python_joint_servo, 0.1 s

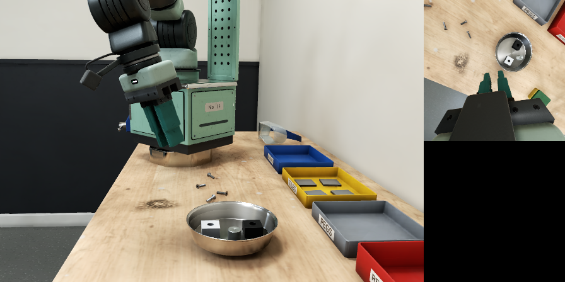R joints -26 46 17 98 9 42 -145, 342 331 167, -26 20 -95, 9 98 19, 18. Camera 740 778 293, -73 -65 -22, -66 75 1
arm.servo_j([-0.456, 0.802, 0.303, 1.715, 0.162, 0.729, -2.525])
arm.gripper.move(0.018)

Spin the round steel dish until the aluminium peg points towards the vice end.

arm.servo_j([-0.366, 0.943, 0.396, 1.652, 0.209, 0.750, -2.636])
